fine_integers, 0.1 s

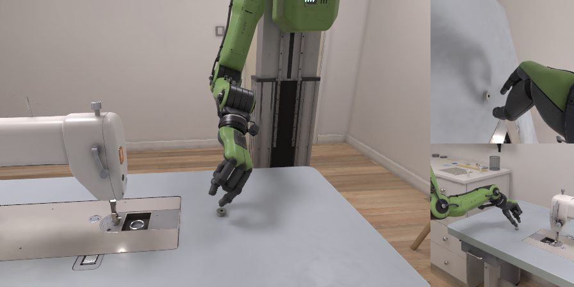R 538 -342 803, 21 -52 -83, 95 31 4, 19, tips 15 23 125, 15 70 125, 6 43 74, -10 40 66. Camera 1033 -390 1102, -93 8 -35, 9 100 -1
53778,-34194,80318,15380,21039,-4278,1872,1451,2316,12484,1495,7048,12523,620,4329,7413,-1013,4034,6594

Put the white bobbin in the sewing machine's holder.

54251,-33494,78644,15137,21194,-4193,1847,1433,2308,12428,1467,7073,12523,557,4326,7409,-1013,3971,6570
